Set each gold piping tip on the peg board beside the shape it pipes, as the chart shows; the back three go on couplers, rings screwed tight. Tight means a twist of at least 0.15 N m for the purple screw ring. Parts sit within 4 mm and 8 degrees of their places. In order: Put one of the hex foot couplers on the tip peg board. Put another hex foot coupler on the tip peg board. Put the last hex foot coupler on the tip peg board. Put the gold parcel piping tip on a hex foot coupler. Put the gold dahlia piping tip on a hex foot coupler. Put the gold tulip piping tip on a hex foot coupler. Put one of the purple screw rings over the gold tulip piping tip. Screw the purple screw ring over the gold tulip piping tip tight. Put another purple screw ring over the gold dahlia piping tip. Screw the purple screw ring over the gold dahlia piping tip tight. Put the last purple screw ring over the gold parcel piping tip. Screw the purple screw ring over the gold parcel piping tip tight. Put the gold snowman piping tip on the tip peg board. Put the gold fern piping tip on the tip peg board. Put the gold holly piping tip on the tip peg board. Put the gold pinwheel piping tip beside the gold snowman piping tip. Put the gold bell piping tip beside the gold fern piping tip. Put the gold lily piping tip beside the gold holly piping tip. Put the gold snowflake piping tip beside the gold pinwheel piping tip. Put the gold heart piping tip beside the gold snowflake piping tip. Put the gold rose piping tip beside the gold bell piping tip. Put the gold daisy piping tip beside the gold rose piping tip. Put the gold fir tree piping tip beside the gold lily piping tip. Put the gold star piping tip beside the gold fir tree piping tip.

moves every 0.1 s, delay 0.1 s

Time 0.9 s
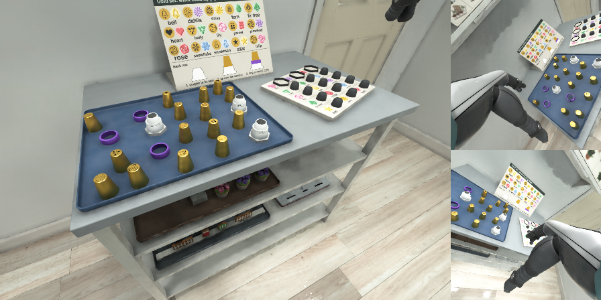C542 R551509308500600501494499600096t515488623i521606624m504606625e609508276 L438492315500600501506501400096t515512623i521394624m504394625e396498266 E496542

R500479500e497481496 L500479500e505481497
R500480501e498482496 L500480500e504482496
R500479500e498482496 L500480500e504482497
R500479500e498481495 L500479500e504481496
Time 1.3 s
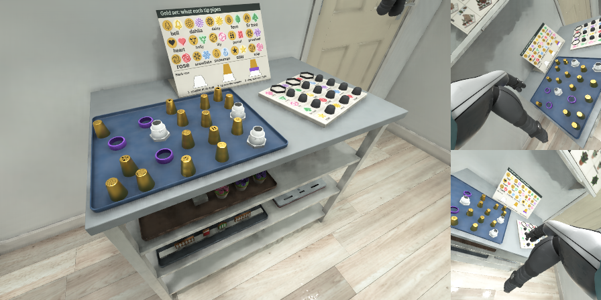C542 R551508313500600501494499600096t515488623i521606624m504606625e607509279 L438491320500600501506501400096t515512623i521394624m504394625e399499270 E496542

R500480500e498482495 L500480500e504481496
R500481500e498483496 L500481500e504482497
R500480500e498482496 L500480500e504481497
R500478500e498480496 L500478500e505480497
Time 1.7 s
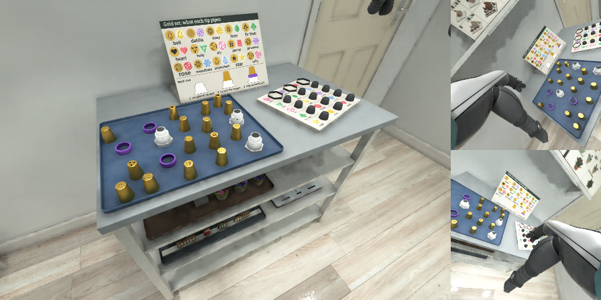C542 R551509318500600501494499600096t515488623i521606624m504606625e605509282 L437492325500600501506501400096t515512623i521394624m504394625e401499273 E496542

R500477500e497480496 L500477500e505479496
R500479500e498481496 L500479501e504480496
R500479500e498481496 L500479501e504480497
R500478501e498480496 L500478500e505479497
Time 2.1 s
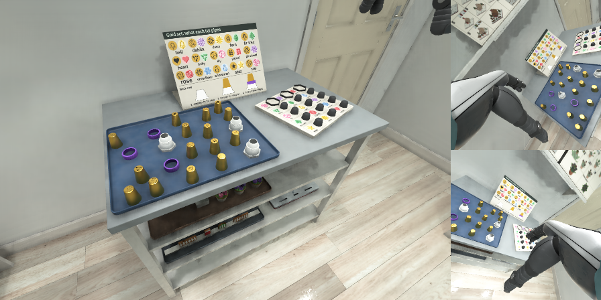C542 R550509323500600500494500600096t515488623i521606624m504606625e604511285 L437493330500600501506501400096t515512623i521394624m504394625e402501276 E496542

R500478500e497480496 L500478500e505479497
R500479500e497480496 L500479501e505480497
R500481501e498482497 L500481501e504481497
R500479501e497481497 L500479501e505481497
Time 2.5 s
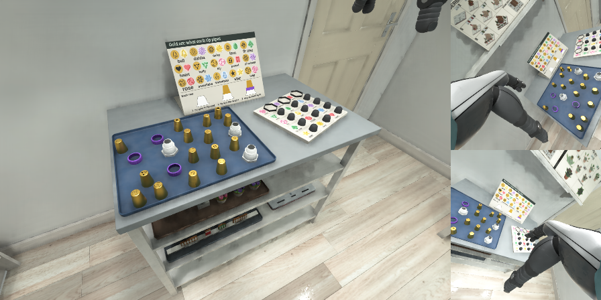C542 R550510327500600501494499600096t515488623i521606624m504606625e603512287 L437493334500600501506501400096t515512623i521394624m504394625e404502279 E496542

R500479500e497481497 L500479501e505481498
R500479500e498481497 L500479500e505480498
R500481501e498481497 L500480501e504481498
R500479501e497480497 L500479501e505480498
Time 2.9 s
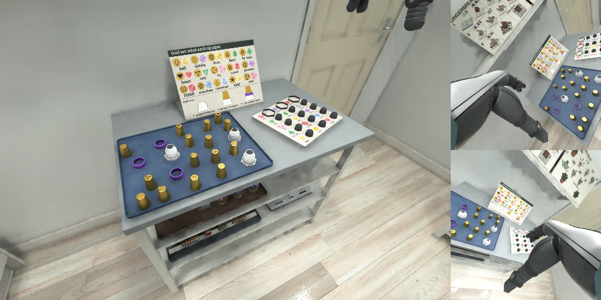C542 R550510331500600501494499600096t515488623i521606624m504606625e601514290 L437493338500600501506501400096t515512623i521394624m504394625e406503282 E496542

R500479501e497480497 L500480501e505481498
R500481501e497482498 L500481501e505482499
R500484501e499484498 L500484501e503484499
R500488501e500485497 L500488501e500486499
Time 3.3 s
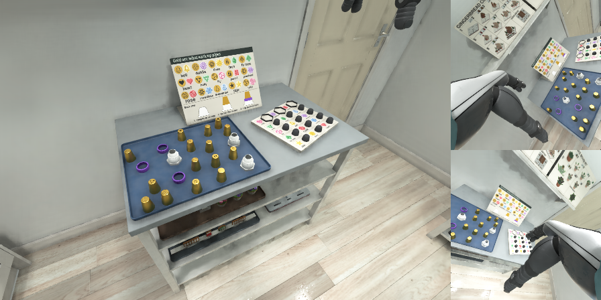C542 R550511334500600500494500600096t515488623i521606624m504606625e600514292 L437494342500600501506501400096t515512623i521394624m504394625e408504284 E496542

R499492501499500500500e500490498 L500493501500500500500e500491499
R500497501 L500497501
R500500501 L500500501499500500500
L500499501
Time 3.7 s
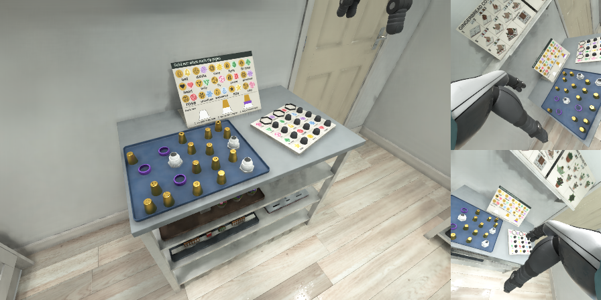C542 R550512336500600499494501600096t515488623i521606624m504606625e600514292 L437496343500600500506500400096t515512623i521394624m504394625e408504285 E496542

hold
hold
hold
B500499502
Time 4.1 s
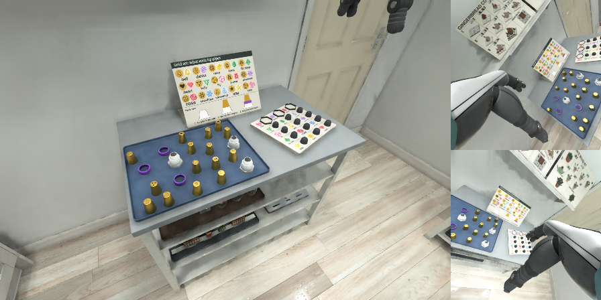C542 R550512336500600500494500600096t515488623i521606624m504606625e600514292 L436495343500600500506500400096t515512623i521394624m504394625e408503285 E496542

B502496507
B505492516
B507487526
B510482534
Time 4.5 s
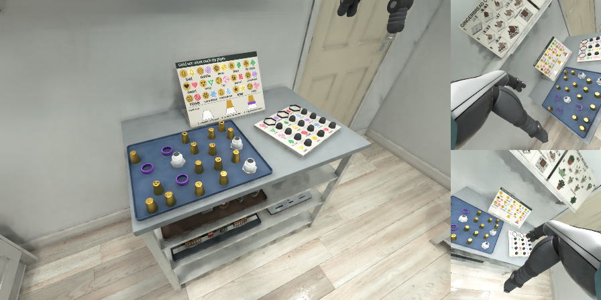C542 R550512336500600500494500600096t515488623i521606624m504606625e600514292 L436495343500600500506500400096t515512623i521394624m504394625e409503285 E496542

B513478542
B515475549
B516472556
B518469562
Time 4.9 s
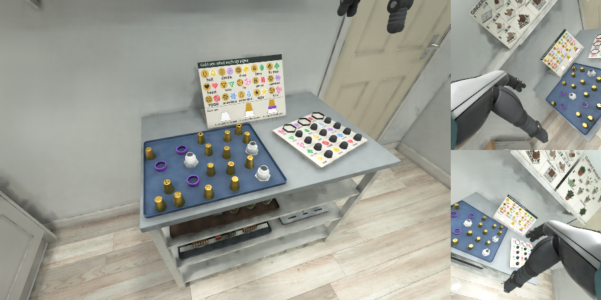C542 R550512336500600500494500600096t515488623i521606624m504606625e600514292 L436495343500600500506500400096t515512623i521394624m504394625e408503285 E496542

B520467568
B522465572
B523463574
B524461577
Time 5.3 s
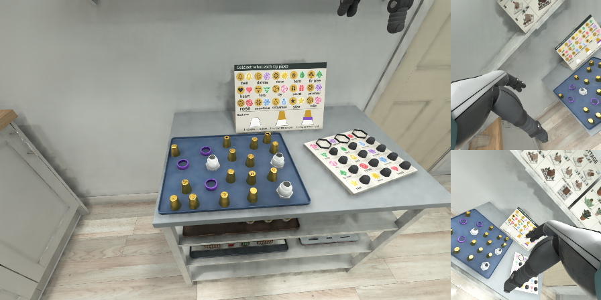C542 R550512336500600500494500600096t515488623i521606624m504606625e600514292 L436495343500600500506500400096t515512623i521394624m504394625e408503285 E496542

B524461578
B524461578
B524462577
B523463576
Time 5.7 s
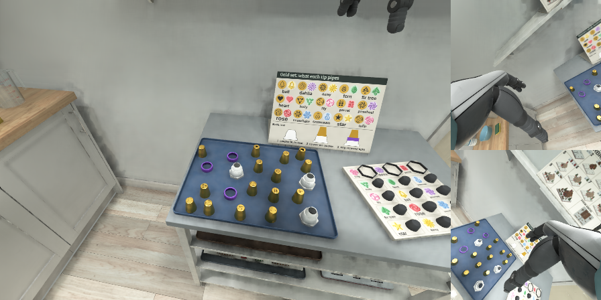C542 R550512336500600500494500600096t515488623i521606624m504606625e600514292 L436495343500600500506500400096t515512623i521394624m504394625e408503285 E496542

B522464573
B521466569
B519468563
B517471558
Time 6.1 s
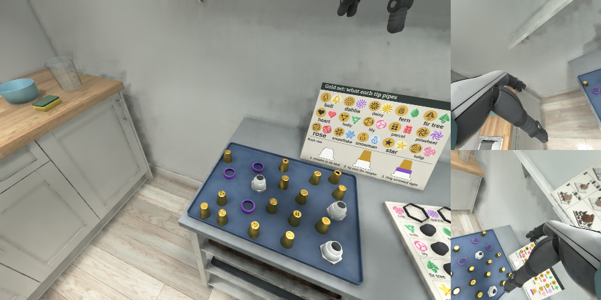C542 R550512336500600499494501600096t515488623i521606624m504606625e600514292 L436495343500600500506500400096t515512623i521394624m504394625e408503285 E496542

B515474552
B513478544
B511482536
B508486528
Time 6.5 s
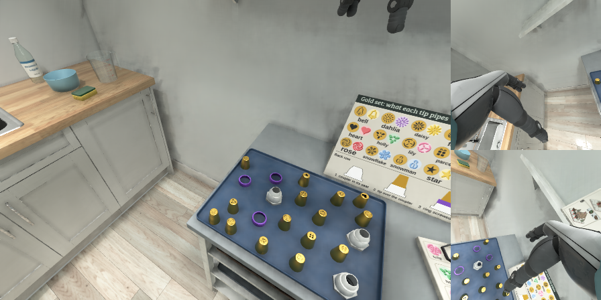C542 R550512336500600499494501600096t515488623i521606624m504606625e600514292 L436495343500600500506500400096t515512623i521394624m504394625e408503285 E496542

B505490520
B503494511
hold
hold
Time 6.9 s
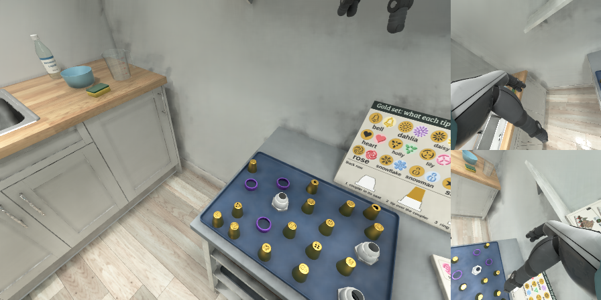C542 R550512336500600500494500600096t515488623i521606624m504606625e600514292 L436495343500600500506500400096t515512623i521394624m504394625e408503285 E496542

hold
hold
hold
E499500
E484501
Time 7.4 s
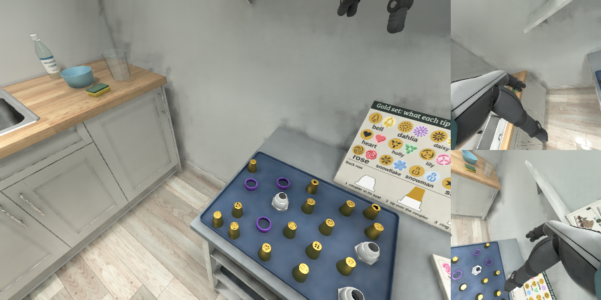C542 R550512336500600500494500600096t515488623i521606624m504606625e600514292 L436495343500600500506500400096t515512623i521394624m504394625e408503285 E496542

E457503
E423506
E394508
E377509
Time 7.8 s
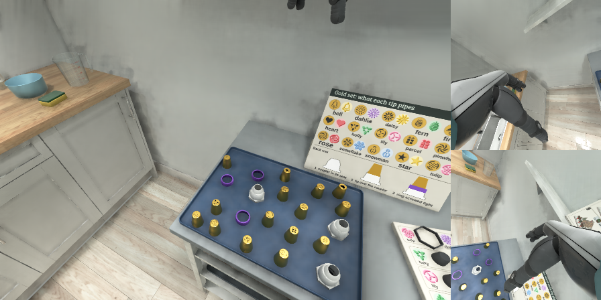C544 R518512346500600500467500594096t515488623i521606624m504606625e579514318 L408495322500600500533500406096t515512623i521394624m504394625e397503258 E480544

E375509
E391508
E420506
hold
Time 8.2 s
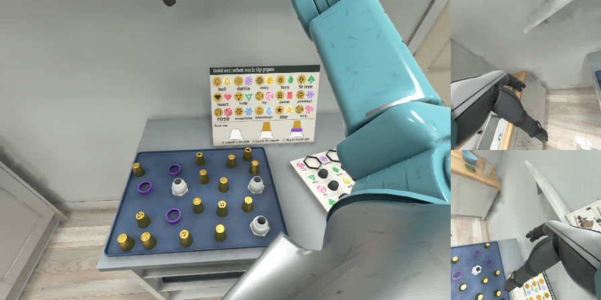C546 R465511343500600500428500570096t515488623i521606624m504606625e532513344 L377494272500600500572500430096t515512623i521394624m504394625e395502210 E454546

hold
hold
hold
hold
hold
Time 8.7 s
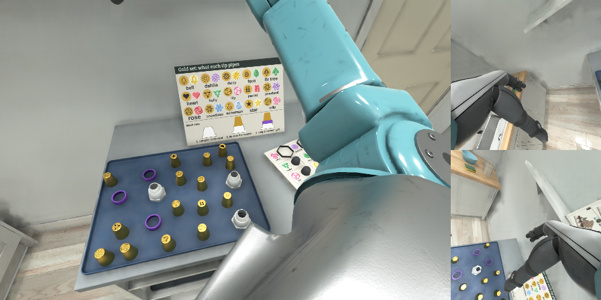C546 R454511339500600500421500562096t515488623i521606624m504606625e520513347 L373494259500600500579500438096t515512623i521394624m504394625e398502199 E448546

hold
R498501505500499500500t500504501i500496501m500496500
R495502511500498500500t500510501i500490501m500490500e504499501
R492504516500497500500t500511501i500488501m500488500e508498501
R491508520500497500500t500512500i500488500m500488500e510499502
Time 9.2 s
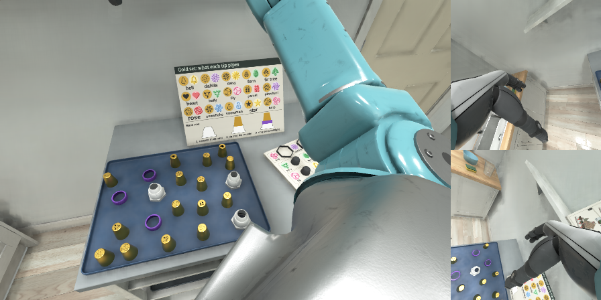C546 R452512343500600500420500560085t515497624i521596626m504598625e521513348 L373494259500600500579500438096t515512623i521394624m504394625e398502199 E448546

R490517527500496500500t500512500i500489500m500488500e511506504
R489524532500494501500t500502500i500499500m500499500
R492534534500494501500t500510500i500494500m500496500
R496540533500494500500t500503500i500498500
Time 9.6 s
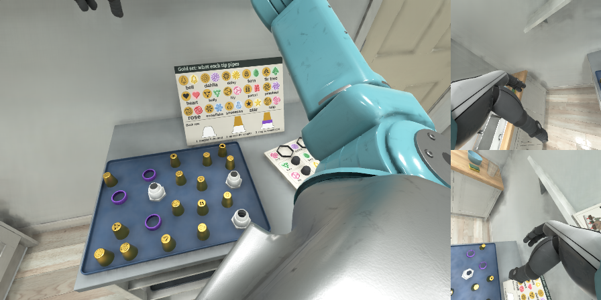C546 R448521355500600499416501554069t515505625i521589626m504590625e525518350 L373494259500600500579500438096t515512623i521394624m504394625e398502199 E448546

R501543530501495500500t500504500i500496500m500495500
R503543526501495501500i500500499m500499500
R507545523500495501500t500512500i500493500m500496500
R510547520500495500500t500501500i500498500m500498500
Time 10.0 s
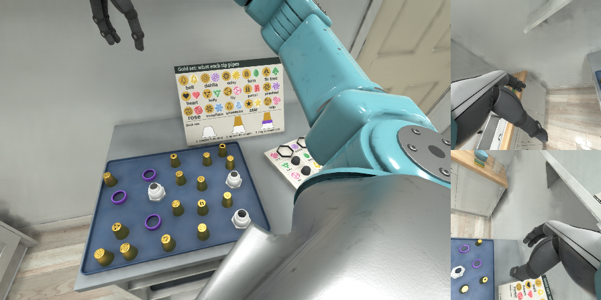C546 R448538366500600500412500547061t515509625i521585625m504586625e530526353 L373494259500600500579500438096t515512623i521394624m504394625e398502199 E448546

R514548516500496500500t500507499i500495500m500496499
R517548513500496500500t500495500i500502500m500499500
R520548510500495500500
R522547508500495500500
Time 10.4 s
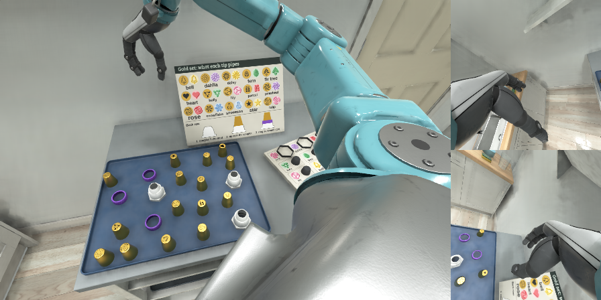C546 R456561373500600500409500541055t515512625i521582625m504583625e545539354 L373494259500600500579500438096t515512623i521394624m504394625e398502199 E448546

R524547505500496500500
R526547502499496500500
R528545499499496500500
R530543496500496500500
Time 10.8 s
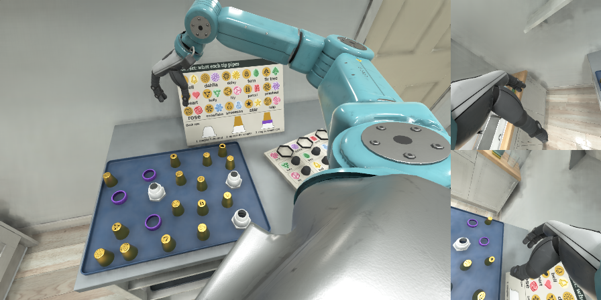C546 R467581374500600500406500535058t515510625i521583625m504584625e559544351 L373494259500600500579500438096t515512623i521394624m504394625e398502199 E448546

R531542493500495500500
R532540490500495500500
R534537486500496500500
R536534483499496500500
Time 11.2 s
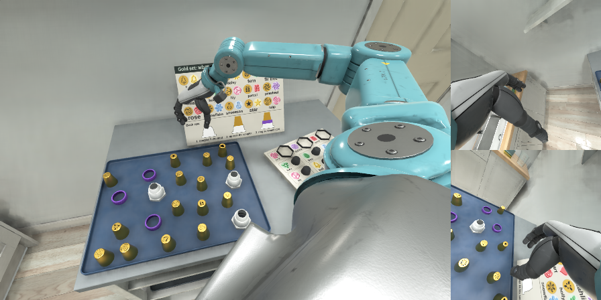C546 R479596370500600500404500529058t515510625i521583625m504584625e570544346 L373494259500600500579500438096t515512623i521394624m504394625e398502199 E448546

R537529479499495500500
R536526477500495500500
R535521476500495500500
R534516476500496499500
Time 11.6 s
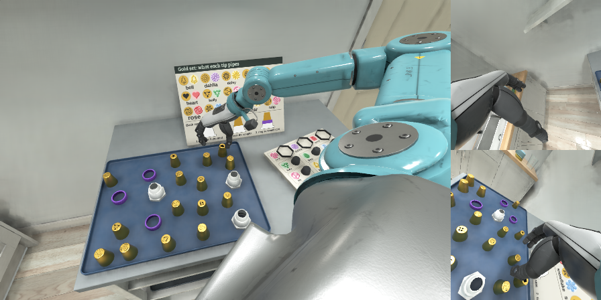C546 R494608361500600500403500522058t515510625i521583625m504583625e582538339 L373494259500600500579500438096t515512623i521394624m504394625e398502199 E448546

R529511478499496499500e518487483
R522507481499497500500
R514509487499498500500
R509515491
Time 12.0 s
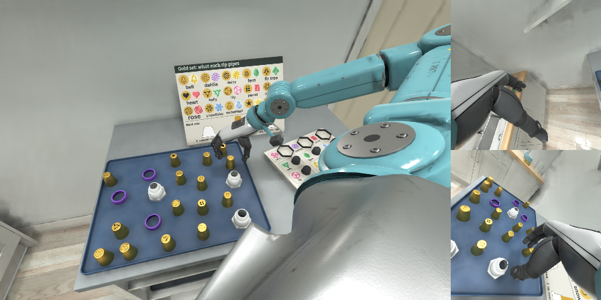C546 R505612352500600500402500518058t515510625i521583625m504583625e590531332 L373493259500600500579500438096t515512623i521394624m504394625e399502199 E448546

R503520496500499500500
R500521499
R499518500
R500514500
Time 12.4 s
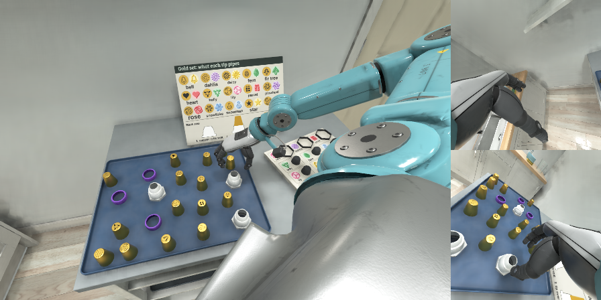C546 R507620351500600500401500516058t515510625i521583625m504583625e589532333 L373493259500600500579500438096t515512623i521394624m504394625e399502199 E448546

R500508500
hold
hold
hold
R500504501
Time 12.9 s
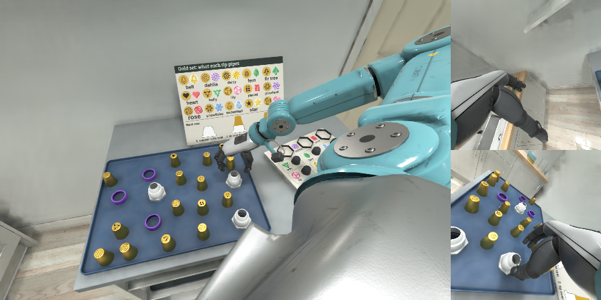C546 R507623351500600500401500516058t515510625i521583625m504583625e588534334 L373493259500600500579500438096t515512623i521394624m504394625e399502199 E448546

R500508501
R501511501
R501512502
R501512502
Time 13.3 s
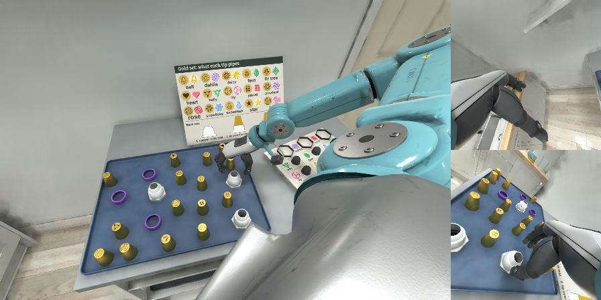C546 R507627351500600500401500516058t515510625i521583625m504583625e587536335 L373493259500600500579500438096t515512623i521394624m504394625e399502199 E448546

R500512501
R499512500
R499512500
R500511500
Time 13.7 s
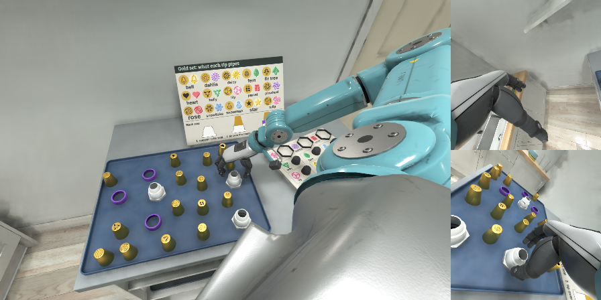C546 R507632352500600500401500516058t515510625i521583625m504583625e585538337 L373493259500600500579500438096t515512623i521394624m504394625e399502199 E448546

R501510500
hold
R500502500
hold
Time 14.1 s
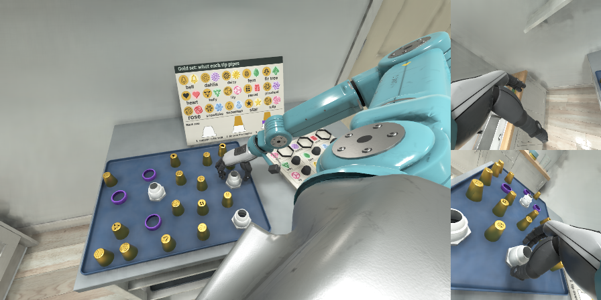C546 R507635352500600500401500516058t515510625i521583625m504583625e584540338 L373493259500600500579500438096t515512623i521394624m504394625e399502199 E448546

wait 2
Rt500505500i500495500m500495500
hold
Ri500495500m500495500
Rt500504500i500495500m500495500
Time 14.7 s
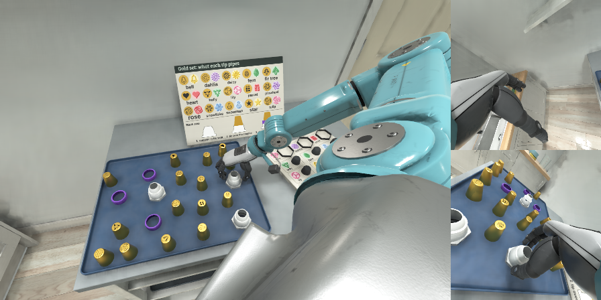C546 R507635352500600500401500516051t515513625i521580625m504580625e584540338 L373493259500600500579500438096t515512623i521394624m504394625e399502199 E448546

Rt500504500i500495500m500495500
Rt500504500i500495500m500495500
Rt500504500i500495500m500495500
Rt500505500i500495500m500495500
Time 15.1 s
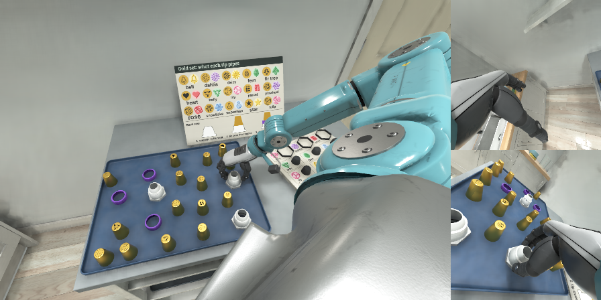C546 R507635352500600500401500516041t515518625i521574625m504574625e584540338 L373493259500600500579500438096t515512623i521394624m504394625e399502199 E448546

Rt500505500i500495500m500495500
Rt500502500i500497500m500495500
Ri500499500m500499500
Rt500508498i500495499m500499499
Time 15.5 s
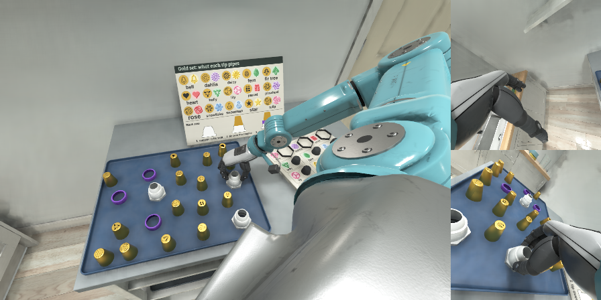C546 R507635352500600500401500516035t515520625i521570626m504569626e584540338 L373493259500600500579500438096t515512623i521394624m504394625e399502199 E448546

Rt501515497i500492498m500497499
Rt501518496i500489497m500495498
hold
R500499500t501517496i499488497m500494498
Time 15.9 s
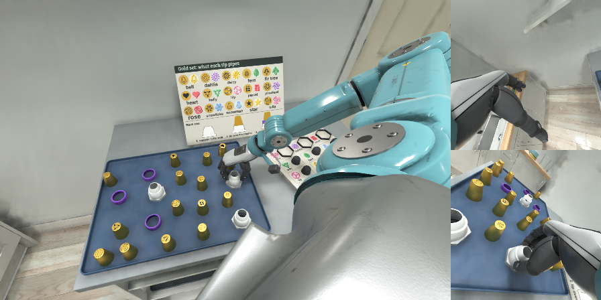C546 R507635352500600500401500516032t515522624i522569625m504569625e584540338 L373493259500600500579500438096t515512623i521394624m504394625e399502199 E448546

R500494500i499489497
R500489500
R500483500
R500478499
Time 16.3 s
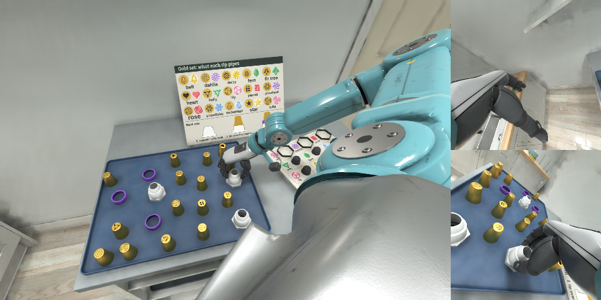C546 R507632352500600500401500516032t515522624i521569625m504569625e585538337 L373493259500600500579500438096t515512623i521394624m504394625e399502199 E448546

R500474499
R501472500
R506474503500503500500e512489488
R512478508500506500500
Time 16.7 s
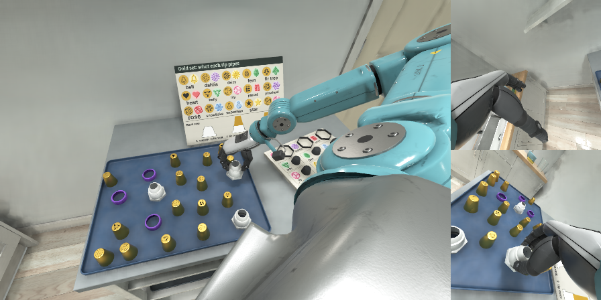C546 R507621352500600500401500517032t515522624i521569625m504569625e588533334 L373493259500600500579500438096t515512623i521394624m504394625e399502199 E448546

R522485515500509500500
R532492520499513500500
R538497525500516500500
R542500526500517500500
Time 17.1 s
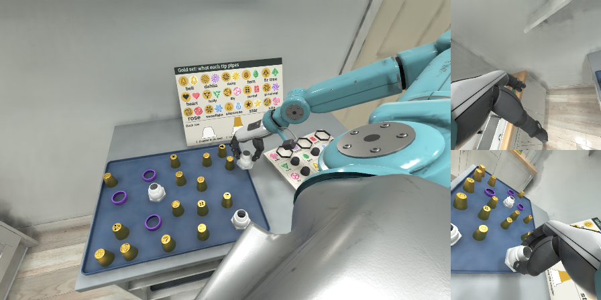C546 R518616359500600500405500532032t515522624i521569625m504569625e594529327 L373495259500600500579500438096t515512623i521394624m504394625e398503199 E448546

R544501527500517500500
R544501528500518500500e510496484
R544502528500518499500
R544502527500517499500
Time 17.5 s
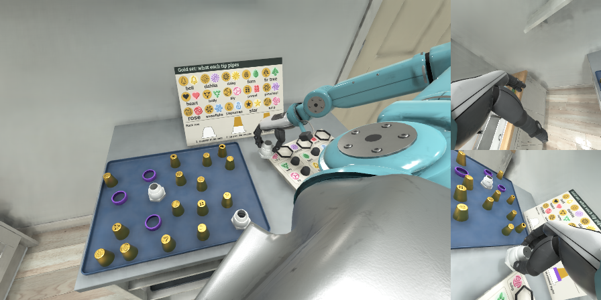C546 R536616370500600499417500556032t515522624i521569625m504569625e598524320 L373494259500600500579500438096t515512623i521394624m504394625e398502199 E448546

R544502526501517500500
R544502525501518500500
R545502527500518500500
R545502529500517499500
